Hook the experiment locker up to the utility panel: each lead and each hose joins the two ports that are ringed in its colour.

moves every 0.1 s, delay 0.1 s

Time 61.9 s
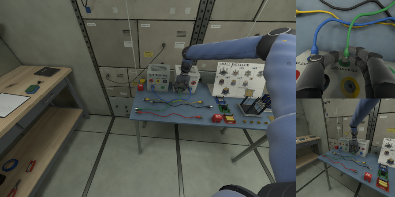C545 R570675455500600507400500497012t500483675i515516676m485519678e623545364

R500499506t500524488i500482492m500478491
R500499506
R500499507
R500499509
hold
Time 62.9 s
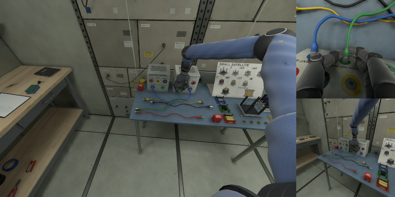C545 R571675457500600507400500497011t500483675i515516676m485519678e621546365

R499500498
hold
R498500498
hold
Ri500483493
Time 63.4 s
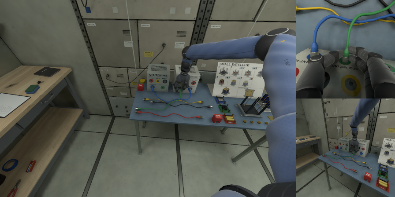C545 R571675456500600507400500497011t500483675i515515676m485519678e622546364

R499499498t500516493i500488496m500485494
Rt500502499i500500499m500496498
R499499498t500492501i500508501m500505500
Rt500491502i500509502m500506500
Rt500491502i500508502
Rt500496501i500503501
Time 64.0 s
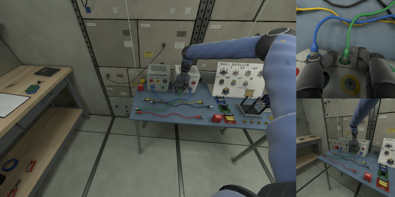C545 R570675456500600507400500497025t500476676i515523678m485524678e622545364

R499498499t500499500
R499492497t500501500
R498484494500499500500m500499500e504490497
R492482489500493500500e506485495
R483484483500486500500
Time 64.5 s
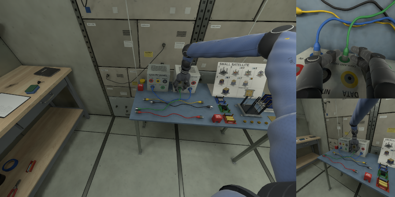C545 R570670455500600507400500495028t500474677i515525678m485525678e623543363

R473488479499482500500
R465490476499482500500
R458492474499482500500
R454493473499482499500e488491505
R452496473499482499500e483489507
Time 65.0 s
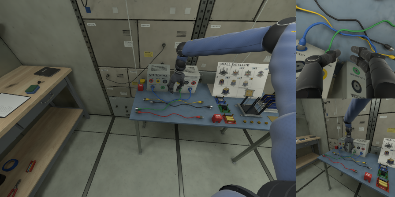C545 R553664443498600507407500463028t500474677i515525678m485524678e623537363

R452497474499482500500e481491508
R452498474499482500500
R451499475499482500500
R451502475499482500500
R451503475499482500500e474497510
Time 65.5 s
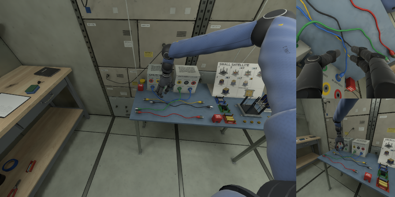C545 R527664429497600505424501435028t500474677i515525678m485524678e612533368

R451504475499482500500e471495510
R451504476500482500500e470498510
R452507475500482500500e471500509
R453509476500482500500e468502509
R455511478499482500500e467505509
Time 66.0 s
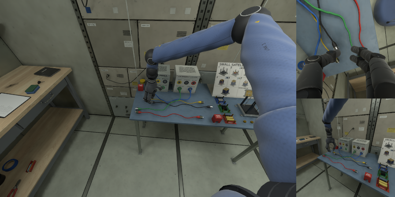C545 R502666415497600503451502413028t500474677i515525678m485524678e594531373

R459514480499482500500e469505508
R468516484500482500500
R476517488500482500500
R485516493500482500500
R493513496500484500500
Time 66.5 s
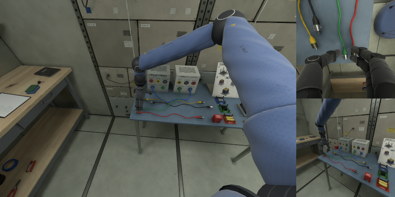C545 R484675407497600501483501401028t500474677i515525678m485524678e577534378

R497507498500490500500
hold
hold
hold
R488501501
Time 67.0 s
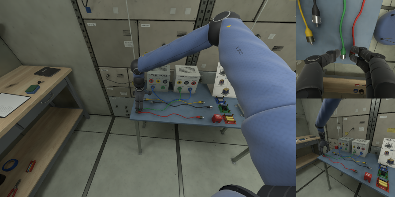C545 R483677406497600501495501400028t500474677i515525678m485524678e574535378

R476502504500499500500
R470502505e475501502
R470501505
R471501505501499500500
R474501504
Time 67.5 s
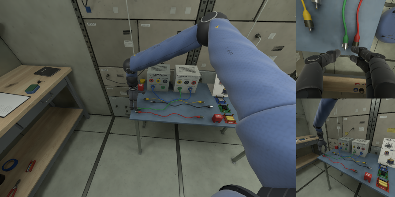C545 R471677409497600501496501400028t500474677i515525678m485524678e563536379

R483501502
hold
R499500499
hold
hold
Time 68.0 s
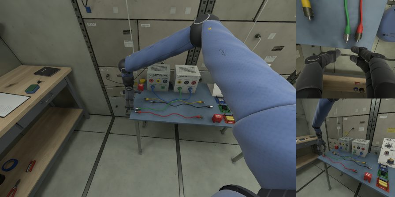C545 R465677410497600501497501400028t500474677i515525678m485524678e557537379

R499502499
R499504499
R499506499
R499506499
R499506499
R500506499
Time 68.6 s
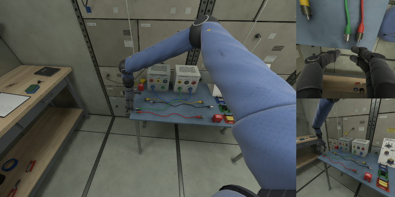C545 R465679410497600501497501400028t500474677i515525678m485524678e557539379

R500506499
R499506499
R499506499
R500505499
R500504499
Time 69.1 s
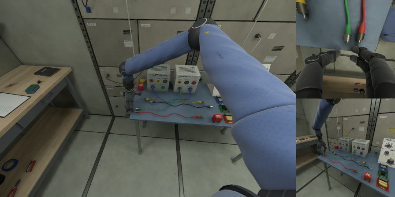C545 R465683410497600501497501400028t500474677i515525678m485524678e556541380

R499503499
R499503499
R499504500
R499500499
R500500499
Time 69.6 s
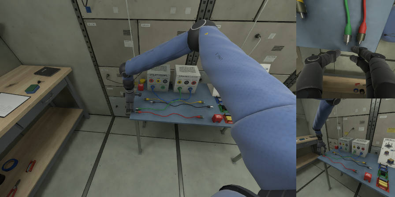C545 R465684410497600501497501400028t500474677i515525678m485524678e556542380

hold
hold
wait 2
R500500499
R506500499
R512500499
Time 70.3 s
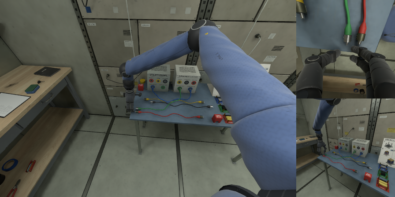C545 R465684410497600501497501400028t500474677i515525678m485524678e556542380

R515500498
R515500498
R516500499
R515500498
R515500497
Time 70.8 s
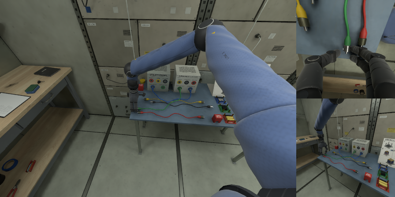C545 R473684410497600502497501400028t500474677i515524678m485524678e564541380

R515500498
R515500499
R514500498e514494498
R507501497e506496499
R498501497
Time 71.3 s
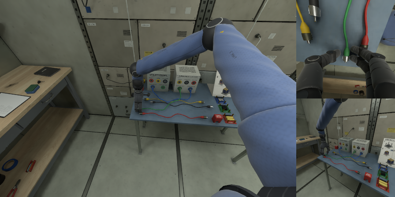C545 R482684409497600501497501400028t500474677i515524678m485524678e571540379

R495500498
R497500499
hold
hold
R499501499
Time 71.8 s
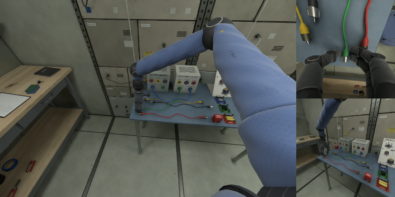C545 R481684409497600501497501400028t500474677i515524678m485524678e570540379

R499502499
R499503499
R500504499
R499500499
hold
